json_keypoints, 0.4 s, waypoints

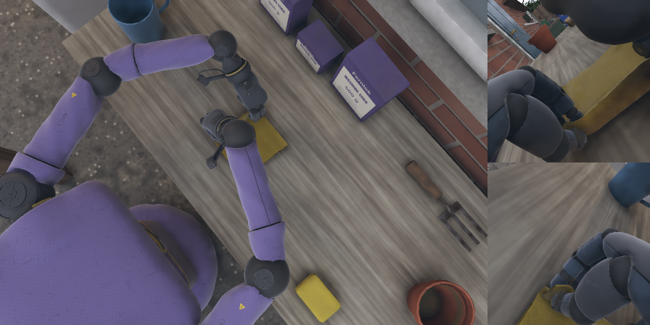R 546 122 25, 0 -16 -99, 0 99 -16, 0, tips 16 25 105, 26 39 106, 7 39 106. L 656 104 24, 0 -27 -96, 1 96 -27, 0, tips 17 -25 105, 26 -40 106, 7 -40 106. Camera 472 -88 1041, 8 11 -99, 77 -64 -1
{"right": {"points": [546.6, 141.0, 143.2, 546.4, 112.4, 26.2, 546.4, 132.1, 23.1], "thumb": [16.3, 25.0, 105.3], "index": [26.3, 39.0, 105.9], "middle": [7.2, 39.0, 105.9]}, "left": {"points": [655.6, 136.7, 139.7, 655.7, 114.1, 21.4, 655.6, 94.8, 26.8], "thumb": [17.2, -25.3, 105.3], "index": [26.3, -39.6, 106.0], "middle": [7.2, -39.6, 106.0]}}

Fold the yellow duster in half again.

{"right": {"points": [546.4, 140.6, 143.7, 546.3, 107.7, 26.9, 546.3, 143.1, 22.4], "thumb": [16.6, 24.6, 106.0], "index": [26.3, 56.7, 106.7], "middle": [7.2, 56.7, 106.7]}, "left": {"points": [656.2, 136.1, 142.0, 656.2, 127.6, 20.9, 656.0, 92.3, 28.8], "thumb": [16.8, -24.6, 105.5], "index": [26.3, -57.3, 105.9], "middle": [7.2, -57.3, 105.9]}}
